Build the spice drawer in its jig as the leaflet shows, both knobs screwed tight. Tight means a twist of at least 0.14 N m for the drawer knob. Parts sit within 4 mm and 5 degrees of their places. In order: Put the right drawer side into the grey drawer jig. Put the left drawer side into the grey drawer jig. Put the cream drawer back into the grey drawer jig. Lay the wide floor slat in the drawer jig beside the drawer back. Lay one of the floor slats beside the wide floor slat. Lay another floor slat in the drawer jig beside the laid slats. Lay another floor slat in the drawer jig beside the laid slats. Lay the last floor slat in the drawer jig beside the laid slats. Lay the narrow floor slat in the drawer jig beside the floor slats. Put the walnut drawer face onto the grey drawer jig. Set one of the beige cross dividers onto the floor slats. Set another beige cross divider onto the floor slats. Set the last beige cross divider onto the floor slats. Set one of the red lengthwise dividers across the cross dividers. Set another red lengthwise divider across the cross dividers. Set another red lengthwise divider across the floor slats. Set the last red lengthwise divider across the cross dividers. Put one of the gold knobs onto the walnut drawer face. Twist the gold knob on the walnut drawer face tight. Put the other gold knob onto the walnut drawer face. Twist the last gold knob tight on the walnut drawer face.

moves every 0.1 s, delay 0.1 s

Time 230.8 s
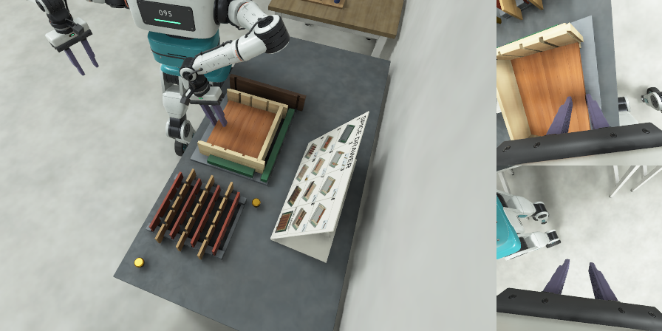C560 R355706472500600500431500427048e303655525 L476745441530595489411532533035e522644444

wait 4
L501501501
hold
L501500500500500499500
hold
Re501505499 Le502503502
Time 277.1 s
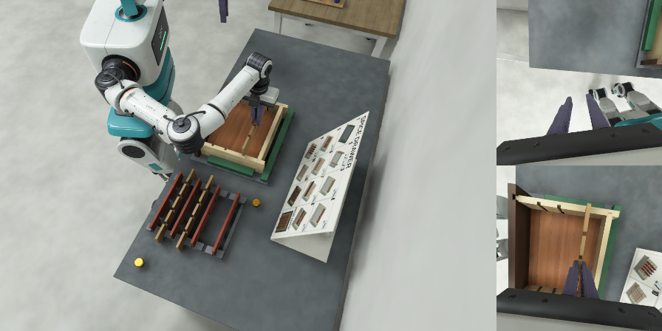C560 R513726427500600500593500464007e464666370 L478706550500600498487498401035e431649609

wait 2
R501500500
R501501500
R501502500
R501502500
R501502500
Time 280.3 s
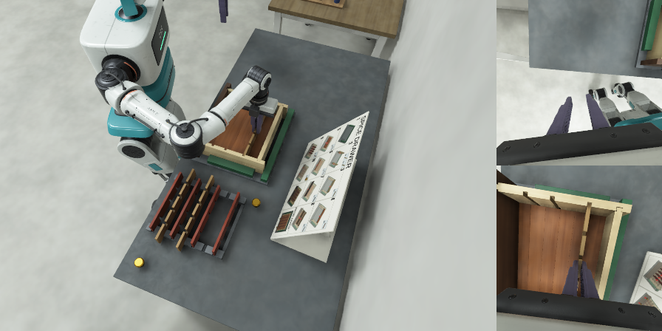C560 R513739427500600500593500464007e464672370 L478706550500600498487498401035e431649609

R500500500
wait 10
R500500499499500500515
R500500499500500500513
hold
hold
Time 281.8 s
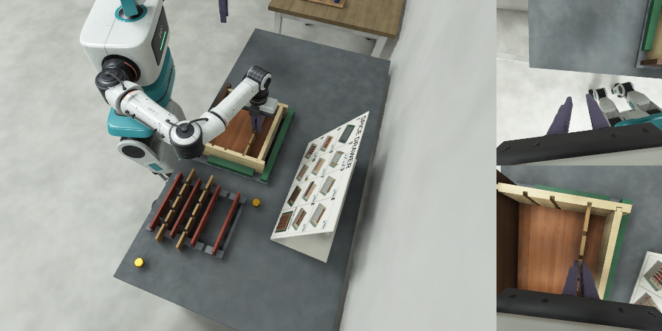C560 R513739427500600500593500464007e463672370 L478706550500600498487498401035e431649609

hold
hold
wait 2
R500493501
R500485501
R500473500
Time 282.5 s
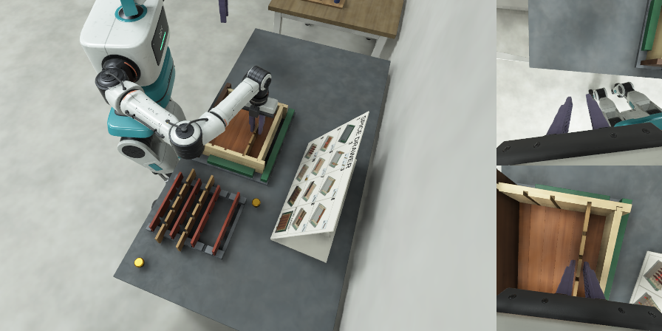C560 R513738427500600500593500464020e464671370 L478706550500600498487498401035e431649609

R498466497
R489472485
R481483472
R477491463
R475496461
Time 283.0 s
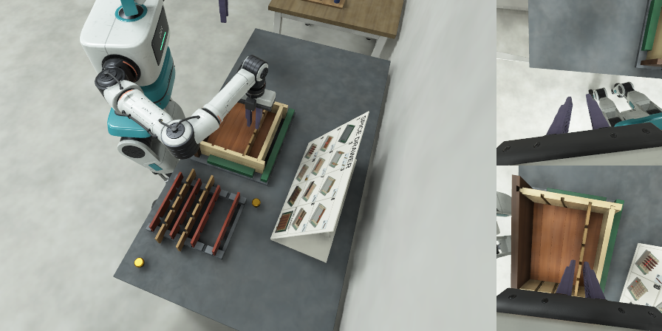C560 R508723419500600500593500464020e455666361 L478706550500600498487498401035e431649609

R474500460
R473502459
R473502459
R474501460
R474500460
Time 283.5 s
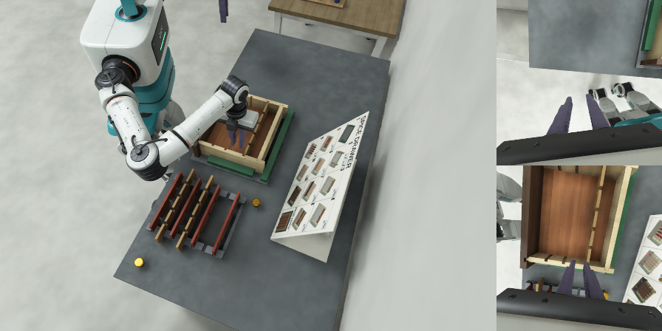C560 R495724399500600500593500464020e438668349 L478706550500600498487498401035e431649609

R473500460
R473500460
R474500459
R474500459
R474500459
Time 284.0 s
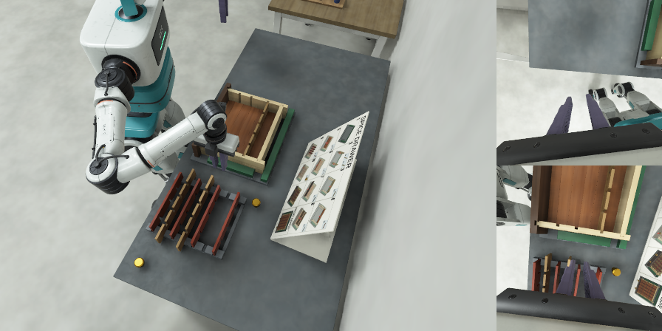C560 R481723377500600500593500464020e415670342 L478706550500600498487498401035e431649609

R475500460
R476500461499500500500
R476504464e469504503
R478509469
R484516477
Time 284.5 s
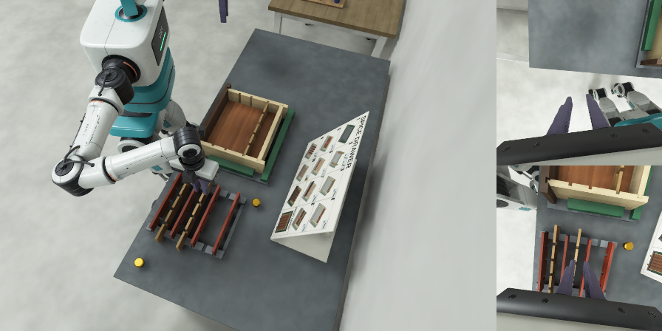C560 R468724355501600500593499465020e394672341 L478706550500600498487498401035e431650609

R490522485
R495522492e492503502 Le500500501
R498519497
R500513499
R500509500
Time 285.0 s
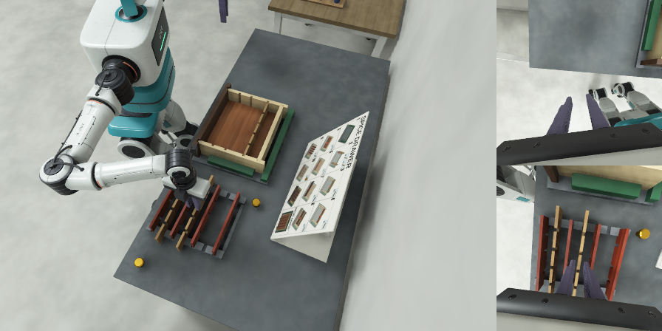C560 R463734348500600500593500464020e387673343 L478705550500600498487498401035e431650609

R501504500
hold
hold
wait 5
R500504500
R500508500
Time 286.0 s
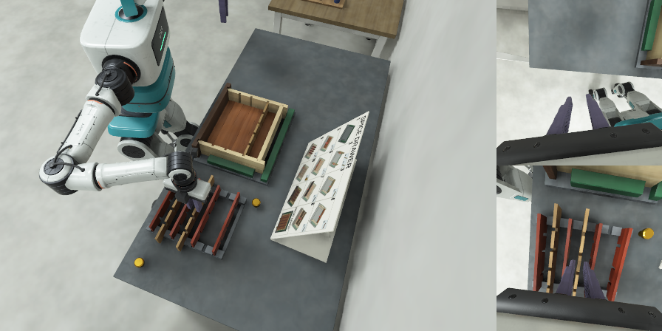C560 R463737348500600500593500464020e387673343 L478706550500600498487498401035e431650609

R499512500
R499513499
R500512499
R501509500
R501507500
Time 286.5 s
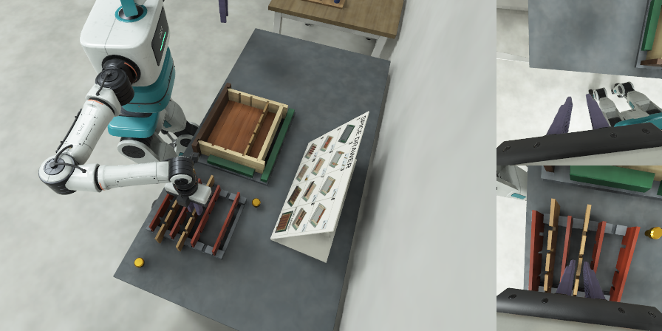C560 R462743347500600500593500464020e386673343 L478706550500600498487498401035e431650609

R500505500
hold
hold
R500500500500500500480
hold
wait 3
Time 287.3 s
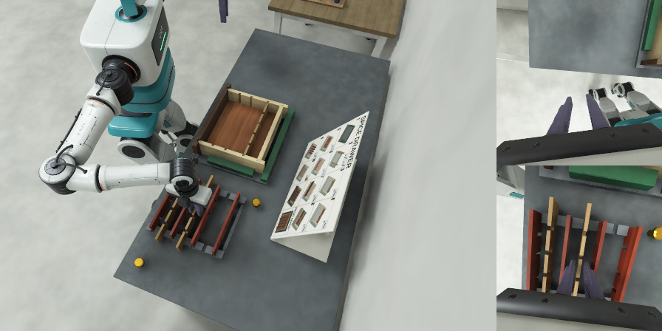C560 R462745347500600500593500464020e386672343 L478706550500600498487498401035e431650609

hold
hold
hold
R500492501
R500483501
R500473499
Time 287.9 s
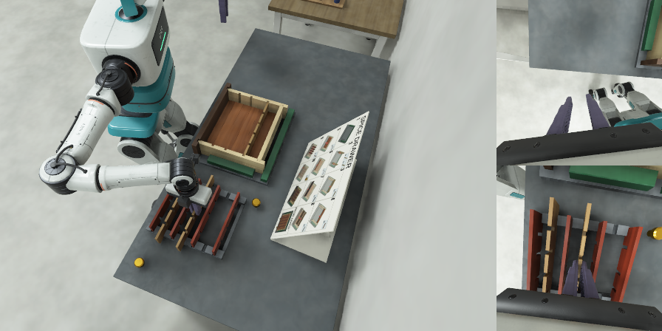C560 R463744348500600500593500464007e386672343 L478706550500600498487498401035e431650609

R501464499
R501456500
R502455505
R507466520
R513480535
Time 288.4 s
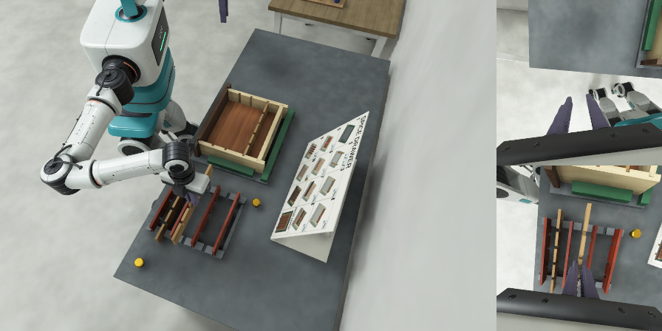C560 R463723348500600500593499464007e389672342 L478706550500600498487498401035e431650609

R517491543
R519497546
R519500547
R519500546
R519500546e537494504
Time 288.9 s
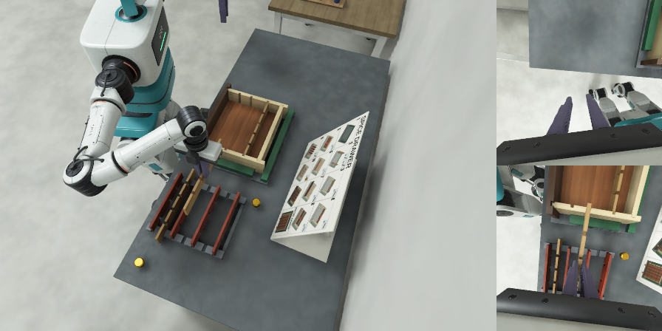C560 R472718371500600499593500464007e405671341 L478706550500600499487499401035e432650609

R519500545
R519500545
R519501545e541494511
R520500546
R519498547
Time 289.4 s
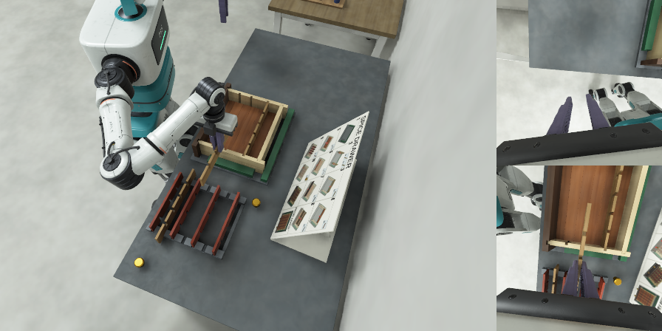C560 R482718396500600499593500464007e428668345 L478706550500600499487498401035e431649609

R518499547
R517500546
R516501543e535493525
R515501539
R514499534
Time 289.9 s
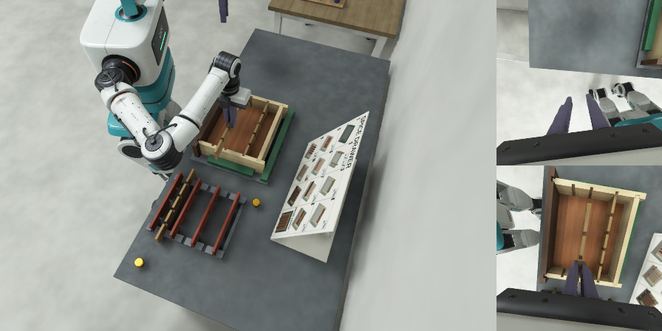C560 R491718421499600499593500464007e451665358 L478706550500600499487499401035e432650609

R513501529
R509508519
R505514510
R503514504
R501510501500500500500
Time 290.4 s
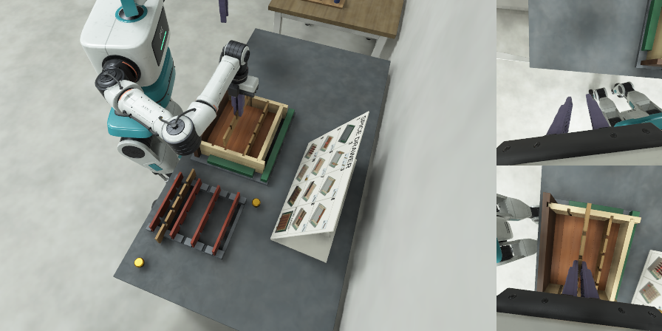C560 R497721434500600499593500464007e461665368 L478706550500600498487498401035e432650609

hold
R500501499
hold
hold
hold
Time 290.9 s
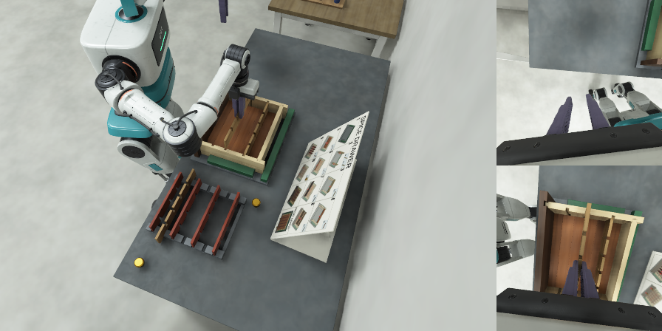C560 R497724434500600499593500464007e462666368 L478706550500600498487498401035e431650609

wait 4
R500502500
R499503499
R499503499
R500502499
R500502500
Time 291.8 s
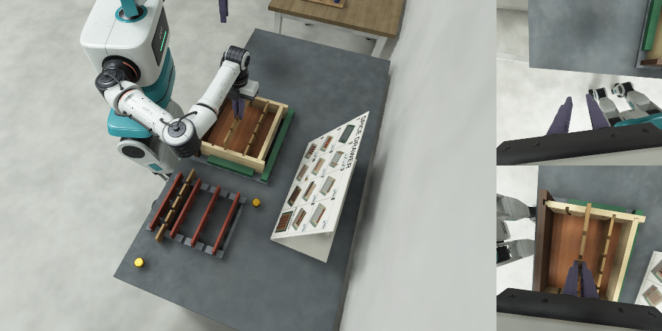C560 R497725434500600499593500464007e461666367 L478706550500600498487498401035e431650609

R500502500
hold
R500501500
R500501500
R500501500
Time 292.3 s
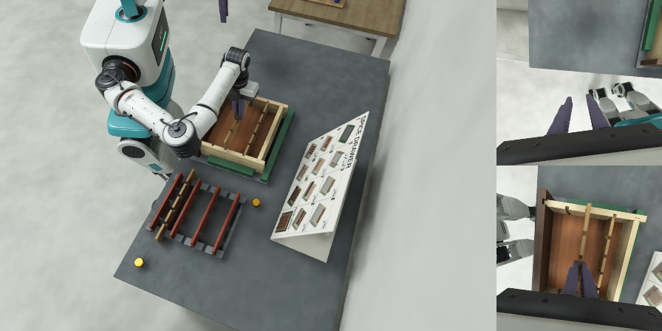C560 R497726434500600499593500464007e461667367 L478706550500600498487498401035e431650609

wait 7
R500500500
R500502500
R500504500
R499505500
R499505500
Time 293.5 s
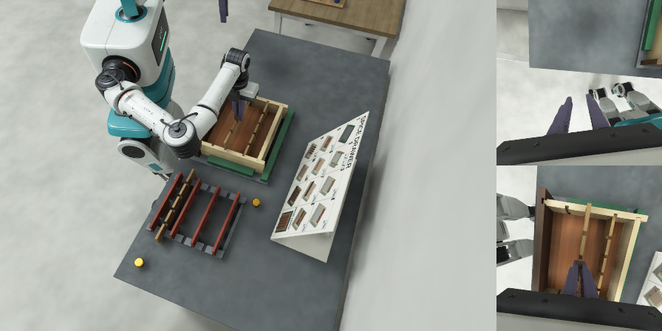C560 R497727433500600499593500464007e461667367 L478706550500600498487498401035e431650609

R500505500
R500505500
R499506500
R499506500
R499505500
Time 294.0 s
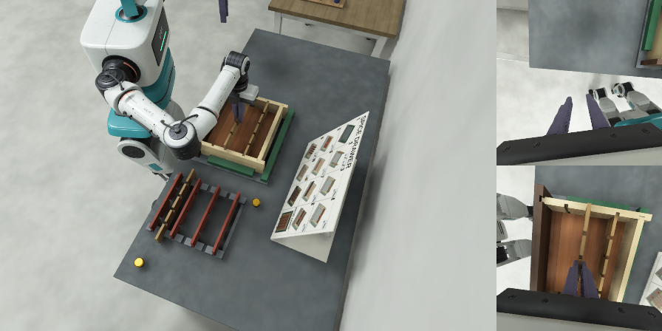C560 R497730433500600499593500464007e461669367 L478706550500600498487498401035e431650609

R499505500
R499505500
R500505500
R500505500
R500505500
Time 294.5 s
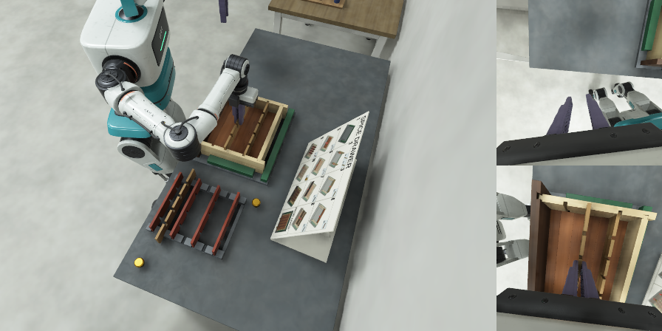C560 R497733433500600499593500464007e461670367 L478706550500600498487498401035e431650609

R500505500
R500505500
R500505500
R500505501
R501505501
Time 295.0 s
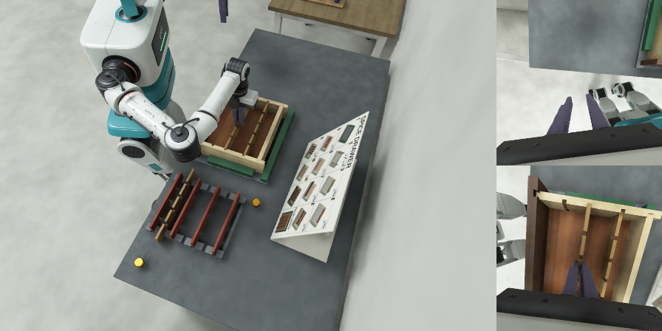C560 R497736433500600499593500464007e461671367 L478706550500600498487498401035e431650609

R500505500
R500504500
R500502500
R500501500
R500502500
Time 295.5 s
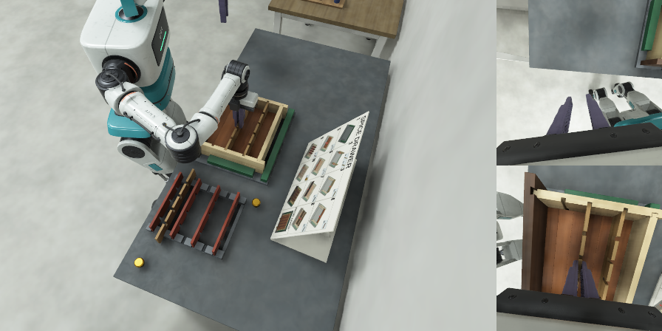C560 R497738433500600499593500464007e461673367 L478706550500600498487498401035e431650609

hold
R500501500
R500502500
hold
R500500500
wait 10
R500500500499501500514
R499500500500501500513
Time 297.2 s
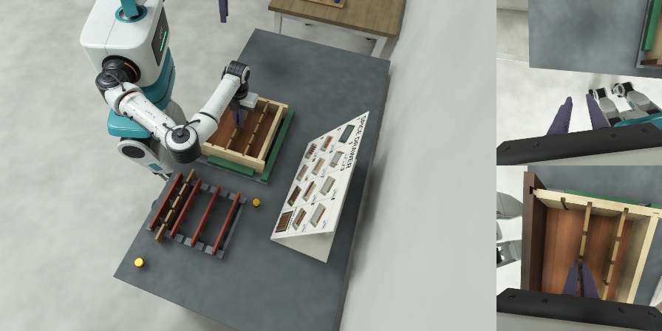C560 R497739434500600500593500464007e461673367 L478706550500600498487498401035e431650609

R499500500500500500500
R500500500
hold
hold
R500499500
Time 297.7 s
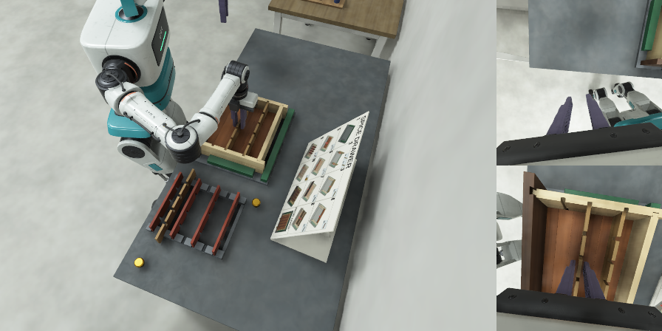C560 R497739434500600499593500464020e461673367 L478706550500600498487498401035e431650609

R500493500
R500486499
R500475499
R499468497
R491472486
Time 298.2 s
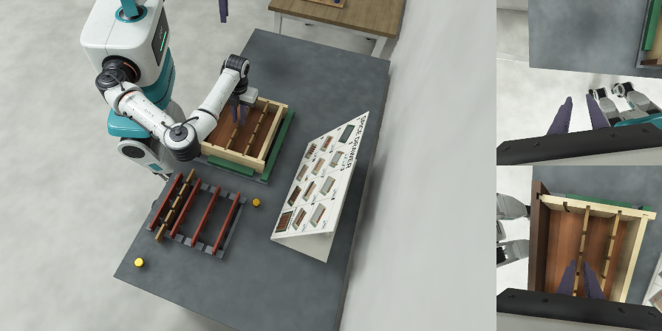C560 R497731433500600499593500464020e461670367 L478706550500600498487498401035e431650609

R483482472
R476491464
R473497462
R472500460
R472500460
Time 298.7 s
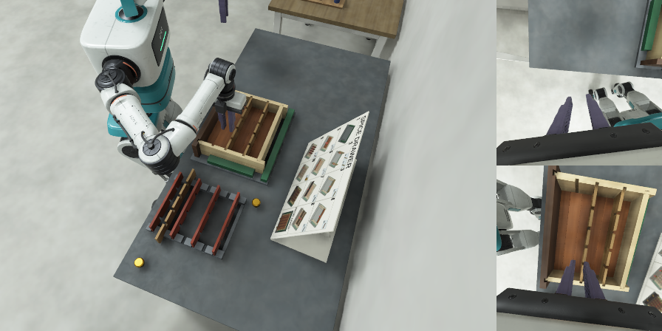C560 R486724417501600500593499464020e447668355 L478706550500600498487498401035e431650609

R473500460
R473500460
R473500460
R473501459
R474500459
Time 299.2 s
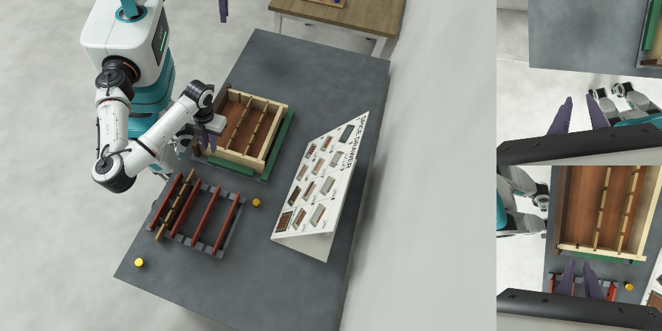C560 R470724392501600500593499464020e414671342 L478706550500600498487498401035e431650609

R474499459
R473499460
R472500460e450506505
R473500460
R474500461e459508510 Le500501501
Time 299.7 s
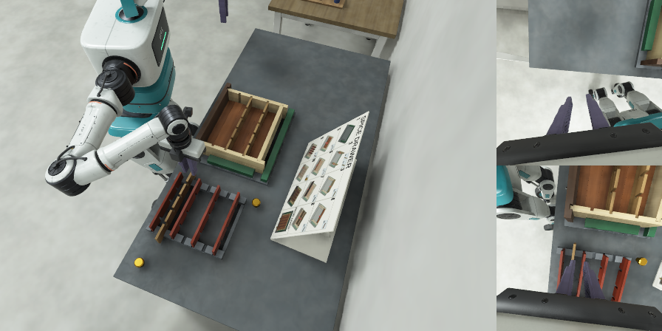C560 R457724372500600500593500464020e391673342 L478706550500600498487498401035e431650609

R476503464
R479508468
R484516476e475494510
R490521485
R495522492
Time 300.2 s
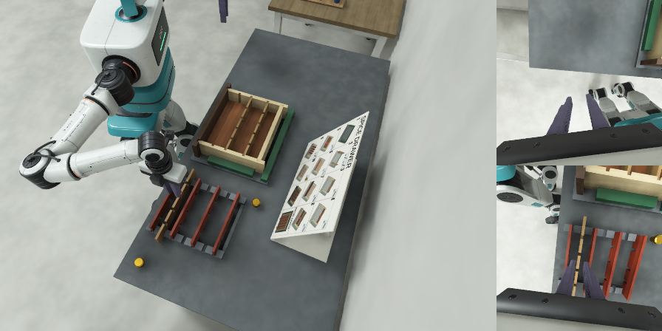C560 R446728355500600500593500464020e372674348 L478705550500600498487498401035e432650609

R499520497500500500500
R501514499
R501509499
hold
hold
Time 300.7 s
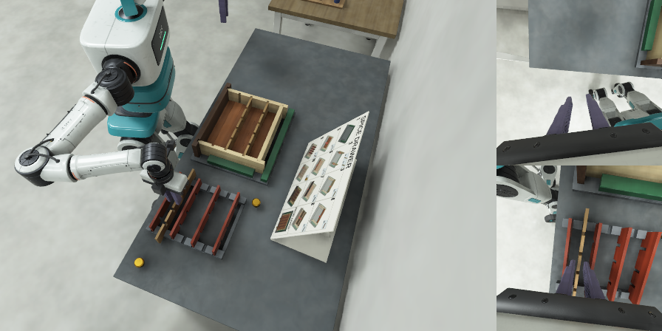C560 R445737354500600500593500464020e369673349 L478706550500600498487498401035e432650610

hold
hold
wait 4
R500504500
R500508500
R500512500
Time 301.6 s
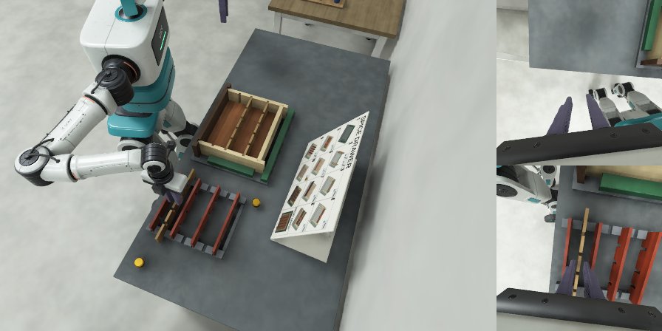C560 R445738354500600500593500464020e369672349 L478706550500600498487498401035e432650610

R500514500
R500512500
R500510500
R501507500
R501505500
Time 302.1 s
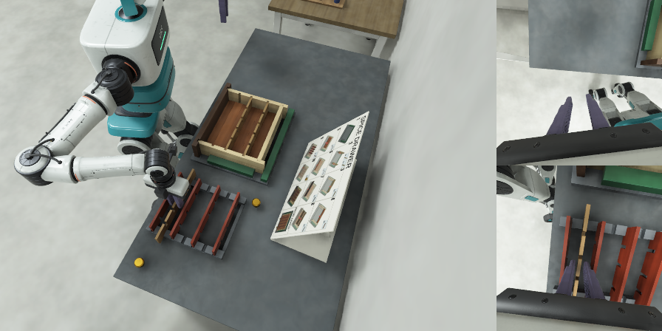C560 R445744354500600500593500464020e369672349 L478706550500600498487498401035e432650610

hold
hold
R500500500500500500480
hold
hold
hold
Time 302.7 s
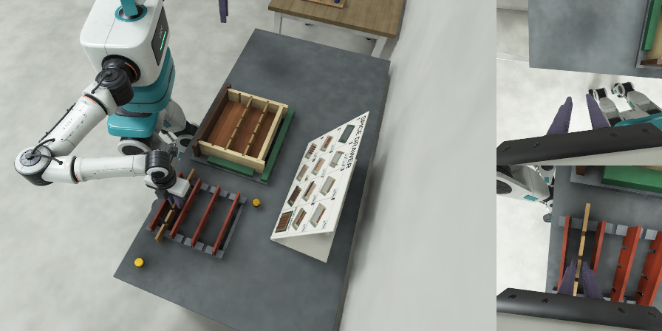C560 R446745354500600500593500464008e370672349 L478706550500600498487498401035e432650610

R500500500
hold
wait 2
R500493500
R500484500e498504501
R500472501
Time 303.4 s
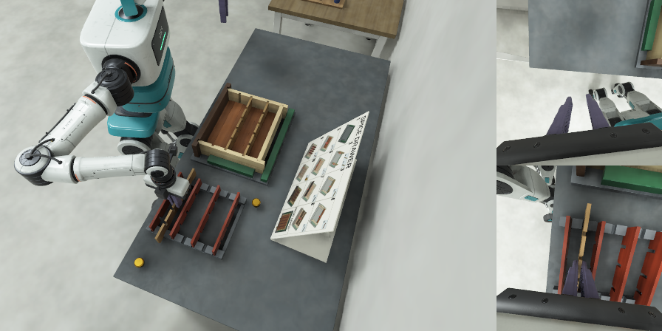C560 R445742354500600500593500464007e369672349 L478706550500600498487498401035e432650610

R499463501
R499456502
R502455505e509493496 Le500500499
R509467518e517486493
R516482533
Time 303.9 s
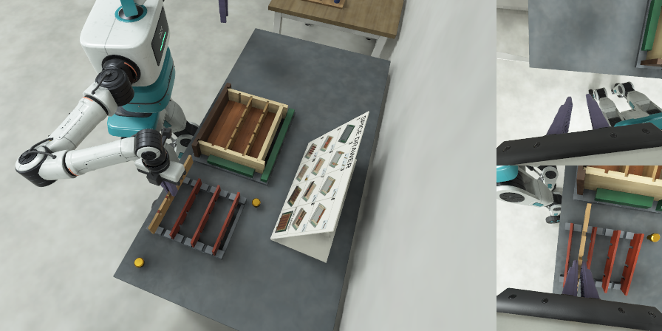C560 R446722356501600500593499464007e371671348 L478706550500600499487499401035e432650609

R521492542
R522498544
R523500544
R523500544
R523500545
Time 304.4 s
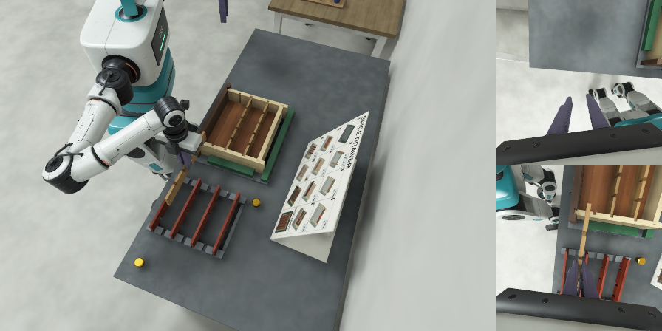C560 R457718379500600499593500464007e391669342 L478706550500600499487499401035e432650609

R523500546
R522499545
R522499544
R522500545e558502515
R522501546
